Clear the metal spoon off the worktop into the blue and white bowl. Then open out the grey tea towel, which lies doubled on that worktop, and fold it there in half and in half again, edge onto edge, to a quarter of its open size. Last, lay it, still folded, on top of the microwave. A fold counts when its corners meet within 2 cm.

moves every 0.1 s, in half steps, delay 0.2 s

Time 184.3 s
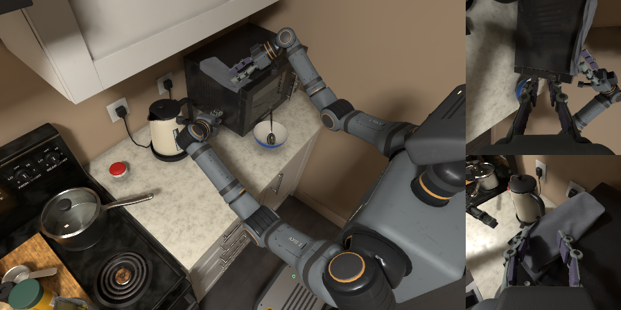C551 R509655473421561490489502599052e599656421 L494671431532542585515409539018e530674327

hold
R495500491 L516502530514502492500
R493502488 L532504560527506488500
R490502485 L549508587539508484500
R491502487 L549508592542508485500
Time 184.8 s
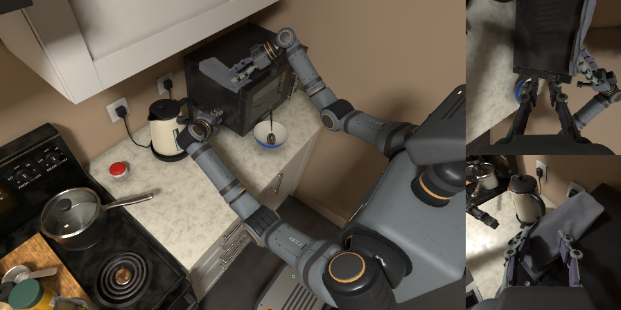C551 R509655473421561490488502599052e599656421 L496671433533539586514408536018e530674327

L545504580535506486500
L534498564528504489500
R498500492 L523494544519502492500
L517494532
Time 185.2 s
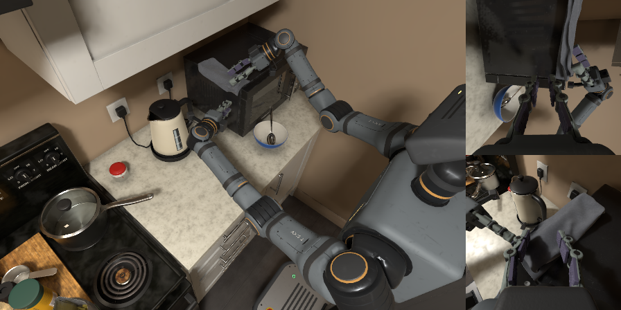C551 R508655472421561490489502599052e598657420 L504673448540516590506401515018e531669332

L509496518
L506496506
hold
hold
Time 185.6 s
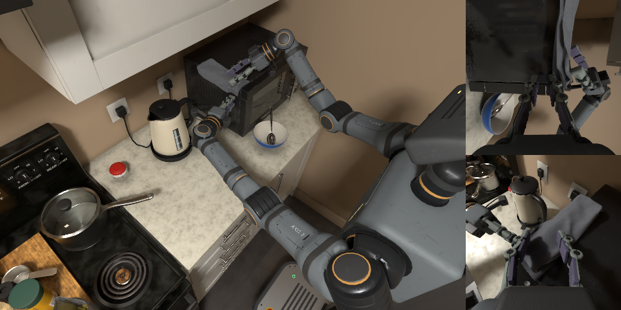C551 R508655471421561490489502599052e598657420 L506672454541510591504400509018e529663335

hold
hold
hold
hold
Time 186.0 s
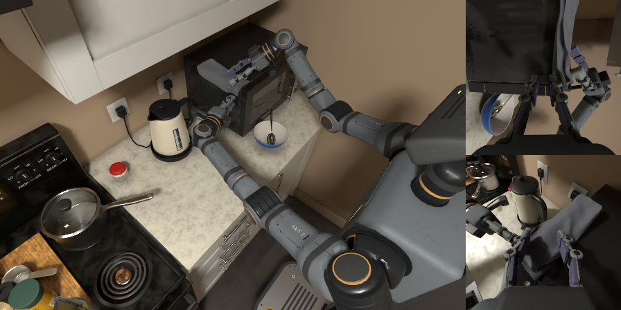C551 R508655471421561490488502599052e598657420 L506672454541510591504400509018e530663335

L503498494
hold
hold
hold
L505506493500502500500
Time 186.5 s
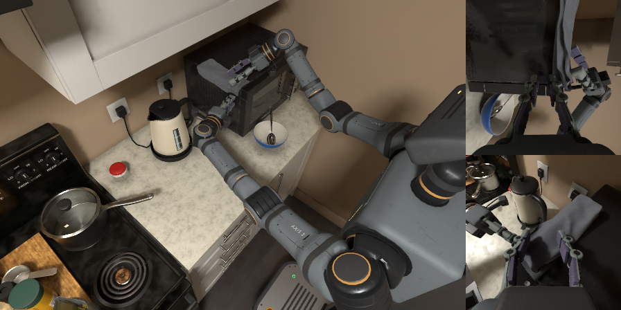C551 R508655471421561490488502599052e598657420 L506672454541510591504400509018e530663335

L508514494500504500500
L516514500
L522506511
L521498514500502500500
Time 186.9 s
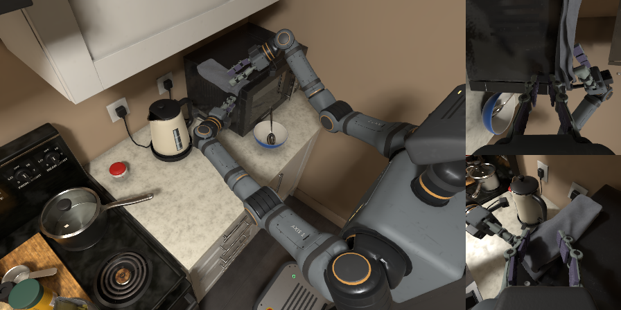C551 R508655471421561490488502599052e598657420 L507674454542510590504401509018e530663335

L517492511
L507488501
L500482491
L493480483500502500500
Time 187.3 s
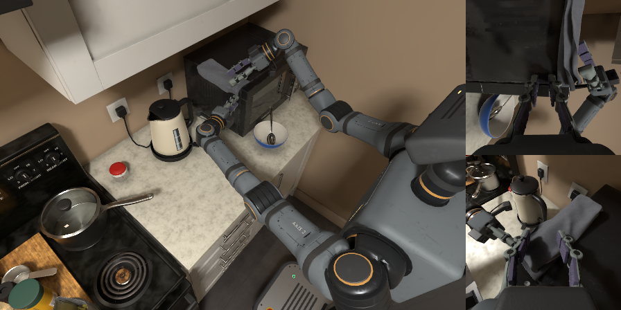C551 R508655471421561490488502599052e598657420 L510674457543510590504400509018e529659337

L489480479
L486480478500504500500
L489478479
L491476482500504500500
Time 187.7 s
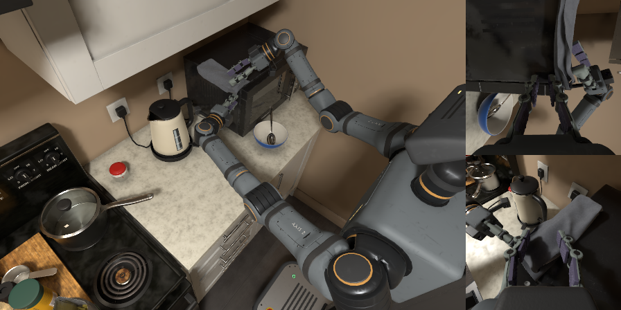C551 R508655471421561490488502599052e598657420 L509672455544510589504401509018e529660337

L493476483
L495478487
L496480488
hold
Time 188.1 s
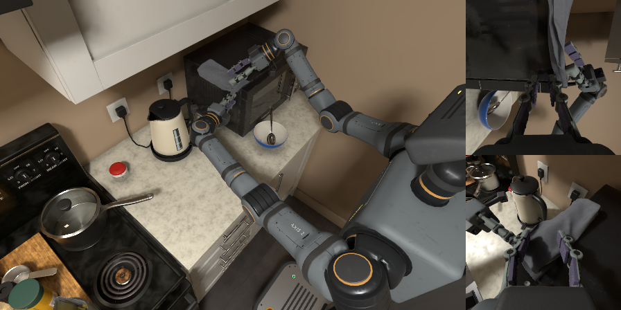C551 R508655471421561490488502599052e598657420 L507668453546510588504401509018e528660336

hold
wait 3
R502502499502500499500 L503498496
R505502502 L506498499
R506502503 L508498502
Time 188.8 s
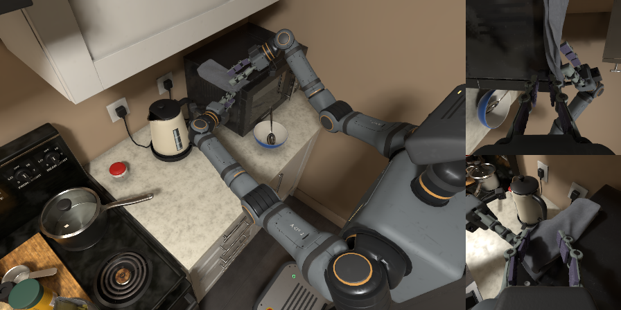C551 R508655471421561490488502599052e598657420 L506667453546510588504401509018e528661335

R507502505502500499500 L508498502
L507498501
hold
hold
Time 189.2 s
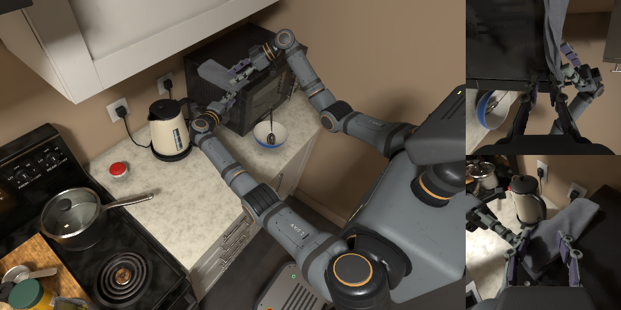C551 R508655472421561490488501599052e598657420 L507667453546510588504401509018e528660336

hold
R500500496497500499500 L501498493
R496498493493500499500 L497496490
R495498491490502498500 L496496488
R493498490489502497490 L495496487
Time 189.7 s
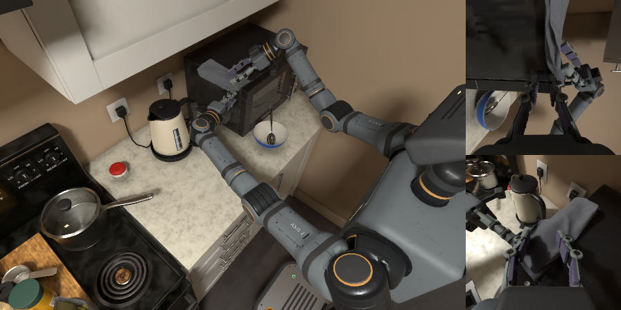C551 R508655472421561490488500599052e598657420 L507667454546510588504401509018e528660336

R494498494492500498490 L496496488502500499500
R497498499493500499490 L495494491504500500505
R500500504495500498488 L497492495506500499500
R499500507497500499488 L500490496505500497509
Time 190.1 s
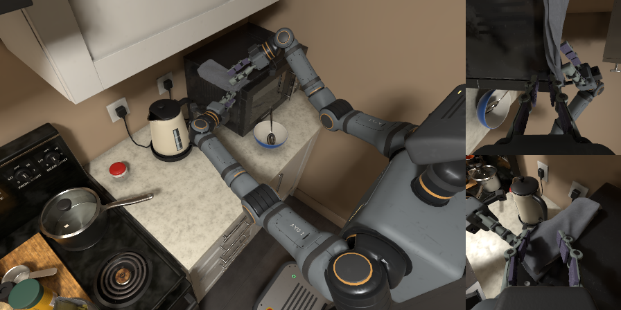C551 R508654472422561488489505599050e597655421 L507667453546510588504401509018e528661335

R500500509 L503488496505500497500
R499502507499500498489 L503484496505500497504
R501502506 L504482498505500497500
R500502504500500500497 L505480502505500497500
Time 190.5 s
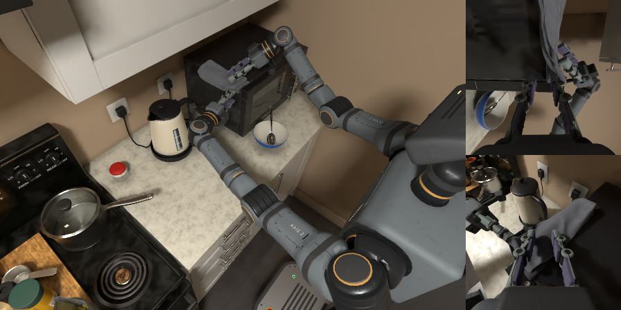C551 R507654473422561486488507599030e597653421 L506666453546507589503400506028e527661335

L509480504507500496500
L510482506
L513488507
L511490508502498499503
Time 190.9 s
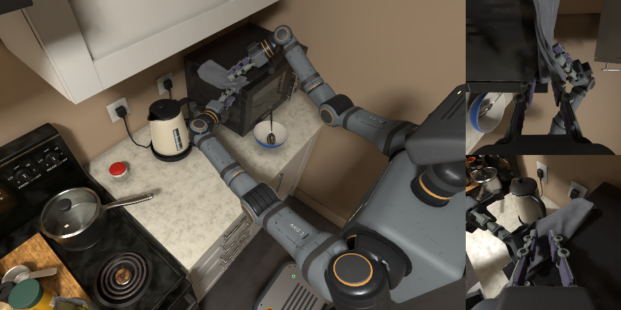C551 R507654474422561486488508599022e597651422 L506663453546504589502400504031e527660336

L509494504
hold
hold
hold
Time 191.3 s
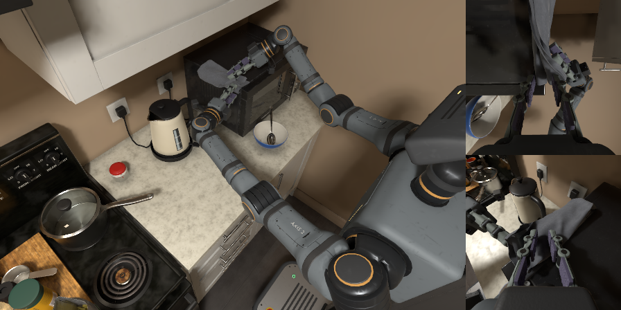C551 R507654475422561486488507599022e597651422 L508662455545502589501400502034e528658337

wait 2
L509500500498500501496
L514502504496500502494
L517502507
L515502508
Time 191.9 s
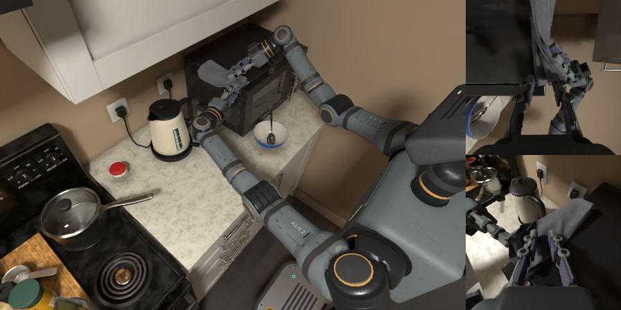C551 R507654475422561486488507599022e597651422 L508662456545502589501400502033e528658337

L512502505500500500497
L508500502500500500494
L506498499
L505496497500500500497
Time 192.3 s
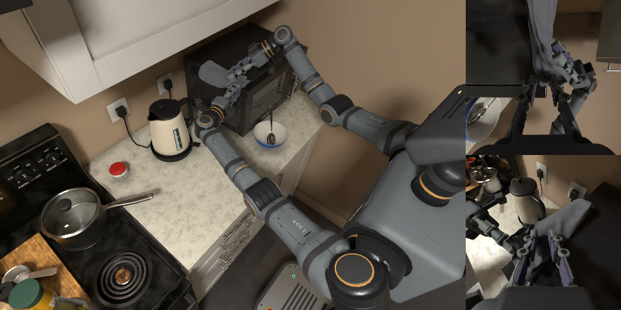C551 R507654475422561486488507599022e597651422 L511663458545503589501400503024e529657338

L502496495
L501496493500500500497
L497494490
L496494488500502500496
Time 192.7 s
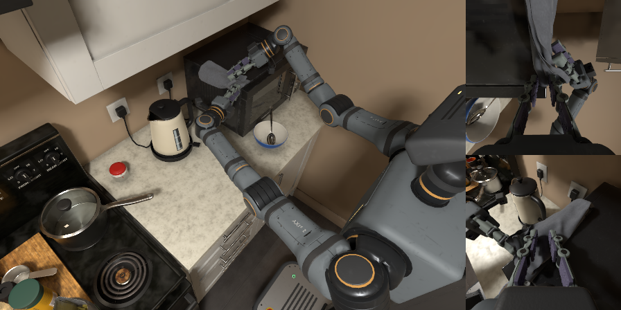C551 R507654474422561486488507599022e597651422 L511662458545503589501400503019e529656338

L495492487
L495492487
L498494488
R501500497
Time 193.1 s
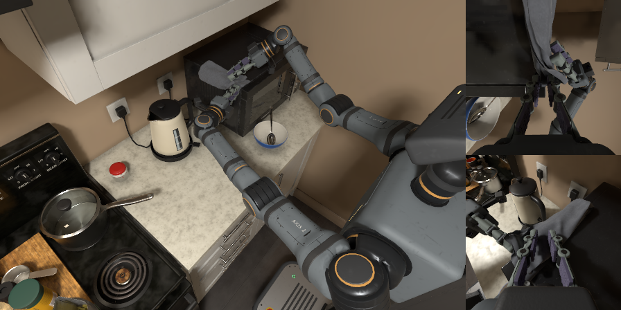C551 R507654475422561486488507599022e597651422 L510662457546503589501400503014e528656338

hold
hold
R501502497 L502500495500500500507
L502502495500500500513
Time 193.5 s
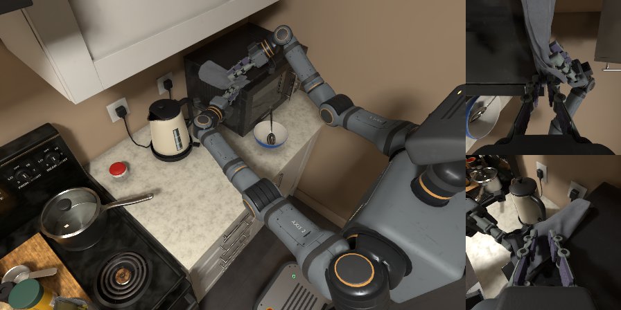C551 R507654475422561486488507599022e597651422 L509661457546503589501400503014e528657338

L501504493
R501502497502502499500 L501506493500500500516
R500502496502504499500 L501506493
R499502494502508499500 L503506494
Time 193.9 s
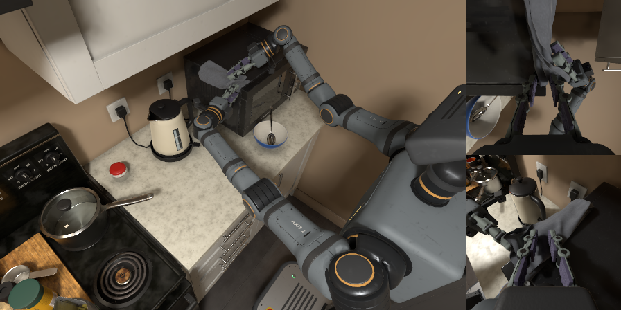C551 R507654475422561486488507599022e597651422 L509662457546503589501400503029e528657338

R497502495502510499500
R497502495500510500500
R497502495499510498500
R496502493499508498500 L502498495
